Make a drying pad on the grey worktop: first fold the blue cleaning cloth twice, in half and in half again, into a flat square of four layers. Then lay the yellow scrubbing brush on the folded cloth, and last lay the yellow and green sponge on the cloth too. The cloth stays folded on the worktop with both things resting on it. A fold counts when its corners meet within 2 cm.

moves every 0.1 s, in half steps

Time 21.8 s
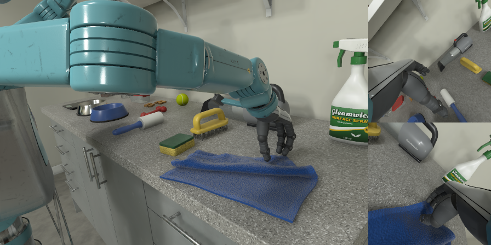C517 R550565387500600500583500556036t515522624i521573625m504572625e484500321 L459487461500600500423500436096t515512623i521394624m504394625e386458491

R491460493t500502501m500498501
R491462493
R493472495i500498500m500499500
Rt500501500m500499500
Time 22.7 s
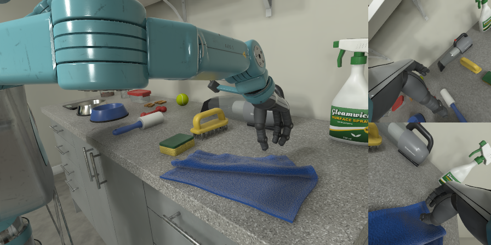C517 R548558386500600500583500556030t515524625i521569625m504569625e482498318 L459487461500600500423500436096t515512623i521394624m504394625e386458491

R512520508
R520534513500502500500e515504528
R520540513e515506530
R516536509e510508523
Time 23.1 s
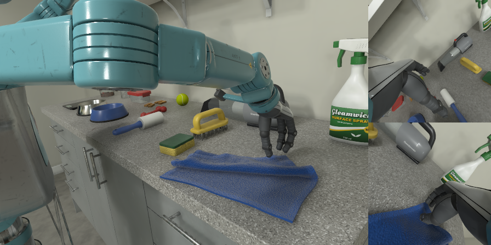C517 R552565388499600500583501555030t515524625i521569625m504569625e484498322 L459487461500600500423500436096t515512623i521394624m504394625e386458491

R507532503
R502526500
hold
R500506500
hold
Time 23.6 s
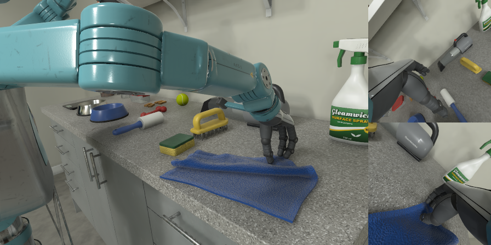C517 R553568389500600500583500555030t515524625i521569625m504569625e485500324 L459487461500600500423500436096t515512623i521394624m504394625e386458491

hold
R498504498t500504499i500499500m500498500
Rt500506499i500497500m500495500
R495504497t500505500
R495504497t500504500i500497500m500495500
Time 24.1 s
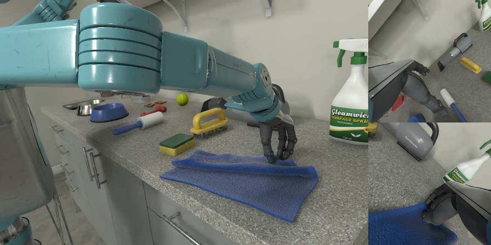C517 R552568389500600500583500555023t515528624i521566625m504565625e485500324 L459487461500600500423500436096t515512623i521394624m504394625e386458491

R493504495t500503500i500497500m500495500
Rt500504500i500497500
R495504495i500497500m500495500
R495504495t500503500i500497500m500496500
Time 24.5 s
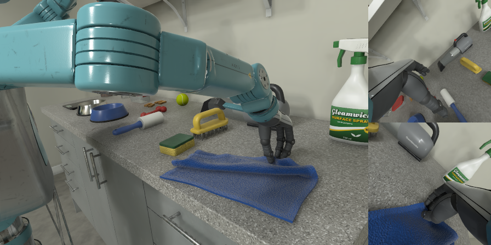C517 R551568388500600500583500555014t515532624i521563625m504560625e484500323 L459487461500600500423500436096t515512623i521394624m504394625e386458491

R495504495t500504500i500497500m500496500
R495504495i500497500m500495500
R495504495t500504500i500497500
R495504497t500504500i500497500m500495500
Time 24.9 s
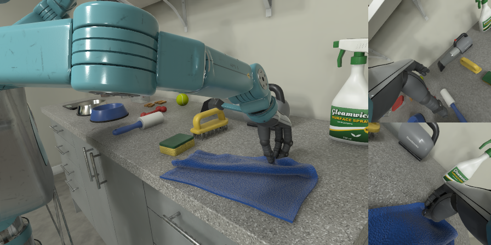C517 R550568388500600500583500555005t515536624i521559625m504554625e484500322 L459487461500600500423500436096t515512623i521394624m504394625e386458491

R495504497t500504500i500497500m500495500
R495504495t500504500i500497500m500495500
Rt500505500i500496501m500494500
R497506496t500507499i500496500m500499499
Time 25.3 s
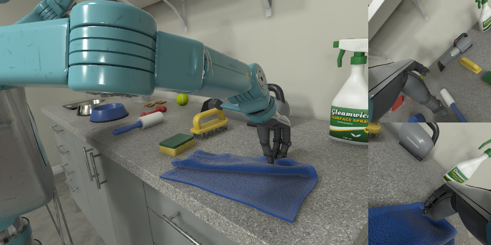C517 R550568387500600500583500555002t515537625i521556626m504551627e484500321 L459487461500600500423500436096t515512623i521394624m504394625e386458491

Rt500502499i500494500
Ri500493499
Ri500492498
Rt500508498i499495498m500498499
